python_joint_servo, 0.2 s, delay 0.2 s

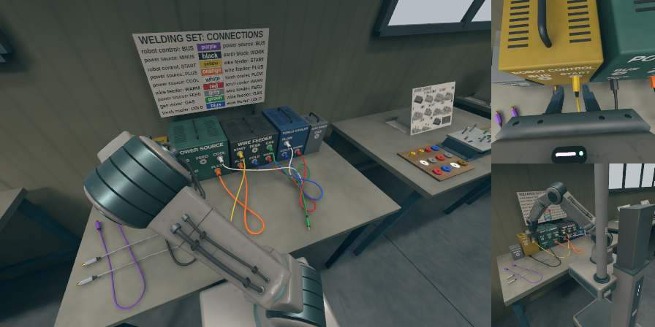R joints -63 36 -38 96 14 27 21, 607 317 152, 51 4 -86, 7 -100 -1, 35. Torso joints 513. Base. Camera 3 126 681, 71 -21 -67, -29 -96 0
arm.servo_j([-1.094, 0.631, -0.671, 1.668, 0.237, 0.477, 0.364])
arm.gripper.move(0.035)
torso.move(0.513)
base.move(0.000, 0.000, 0.000)

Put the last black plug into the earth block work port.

arm.servo_j([-1.099, 0.713, -0.588, 1.635, 0.252, 0.424, 0.354])
